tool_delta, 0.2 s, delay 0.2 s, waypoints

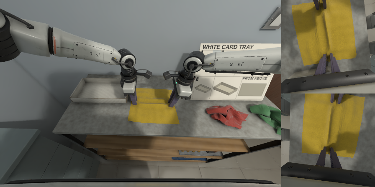R 170 442 317, -9 100 1, 8 0 100, 17. L -33 442 333, 9 100 0, -7 0 -100, 16. Base. Head 0 49. Camera 1351, 0 75 66, 100 0 0

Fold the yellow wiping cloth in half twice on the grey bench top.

R499500504500500499494 L499499504500500500494 B500500500 E501500
